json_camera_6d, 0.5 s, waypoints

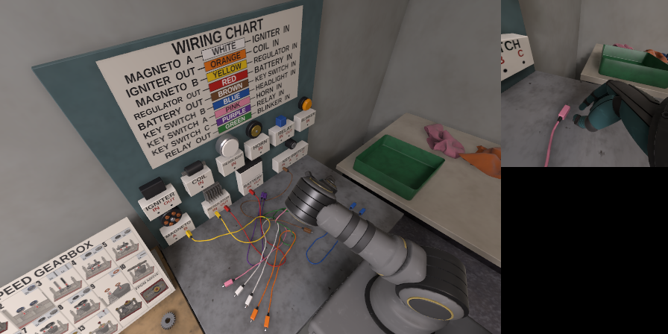R 301 74 993, -22 24 94, 87 -40 31, 4, tips 13 28 103, 14 52 104, 5 36 61. Base. Camera 800, -8 -72 -69
{"arm": {"position": [0.301, 0.074, 0.993], "rotation": [-0.448, -0.885, 0.124, 0.866, -0.395, 0.307], "gripper": 0.004, "thumb": [0.013, 0.028, 0.103], "index": [0.014, 0.052, 0.104], "middle": [0.005, 0.036, 0.061]}, "base": [0.000, 0.000, 0.000]}

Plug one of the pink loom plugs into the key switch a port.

{"arm": {"position": [0.284, 0.084, 0.961], "rotation": [-0.838, -0.473, 0.274, 0.536, -0.615, 0.578], "gripper": 0.012, "thumb": [0.013, 0.022, 0.105], "index": [0.013, 0.056, 0.106], "middle": [0.005, 0.036, 0.062]}, "base": [0.000, 0.000, 0.000]}
